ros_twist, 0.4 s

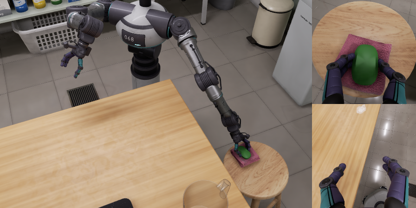R 473 -71 971, 60 -29 -74, -44 -90 0, 65, tips 0 -38 96, 8 38 97, -8 38 97. L 223 589 484, 30 60 -75, 89 -45 -1, 39, tips 0 29 96, 8 -21 97, -8 -22 97. Camera 1157 544 1784, -61 -25 -75, -39 92 0

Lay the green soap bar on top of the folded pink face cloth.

right_twist: {linear: {x: 0.000, y: 0.000, z: 0.000}, angular: {x: 0.00, y: 0.00, z: 0.00}}
right_gripper: {position: 0.065}
right_thumb: {thumb_x: 0.000, thumb_y: 0.000, thumb_z: 0.000}
right_index: {index_x: 0.000, index_y: 0.000, index_z: 0.000}
right_middle: {middle_x: 0.000, middle_y: 0.000, middle_z: 0.000}
left_twist: {linear: {x: 0.000, y: 0.000, z: 0.000}, angular: {x: 0.00, y: 0.00, z: 0.00}}
left_gripper: {position: 0.043}
left_thumb: {thumb_x: 0.000, thumb_y: 0.018, thumb_z: 0.000}
left_index: {index_x: 0.000, index_y: -0.014, index_z: 0.001}
left_middle: {middle_x: 0.000, middle_y: -0.016, middle_z: 0.001}
